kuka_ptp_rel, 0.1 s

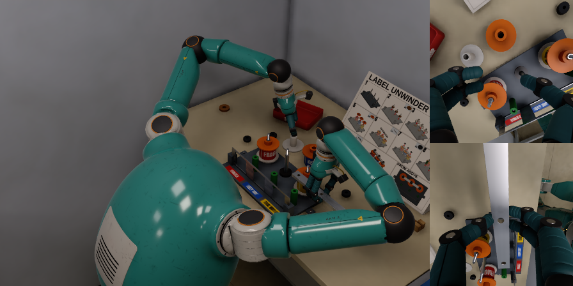R joints 114 67 -59 124 110 -99 -97, 388 -134 1001, 1 0 -100, -100 -5 -1, 17, tips 0 -18 144, 12 16 145, -12 16 145. L joints 130 74 -84 113 -79 79 -54, 503 150 1014, 25 -9 -96, -52 -85 -6, 50, tips 0 35 134, 12 -32 131, -12 -32 131. Torso joints 399. Base. Camera -437 -959 2104, 39 68 -63, 86 -51 -2

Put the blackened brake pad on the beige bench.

R: GRIP(2.2)
L: PTP_REL {A1 -0.73, A2 1.55, A3 0.81, A4 1.62, A5 1.74, A6 -3.08, A7 -10.94}
L: GRIP(48.7)
L: SET_thumb({thumb_x 0.0, thumb_y -1.2, thumb_z -1.7})
